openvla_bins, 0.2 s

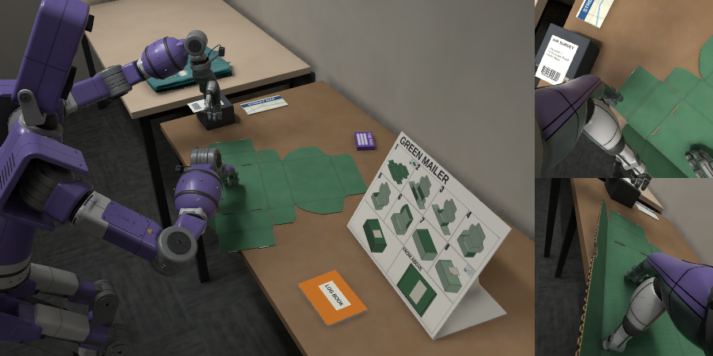R -134 50 1737, 8 81 58, 25 -58 77, 96, tips 16 -9 123, 21 106 124, 4 109 125, -13 107 122. L -175 -209 1868, 4 99 -15, -21 -14 -97, 96, tips 15 12 123, 21 -106 124, 4 -106 125, -12 -107 122. Base. Camera 1818, -7 -82 -57

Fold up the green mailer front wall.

119 131 124 127 124 124 255 128 129 128 128 128 128 128 128 128 128 128 128 136 127 134 110 107 125 255 128 128 128 128 128 128 128 128 128 128 128 128 128 128 128
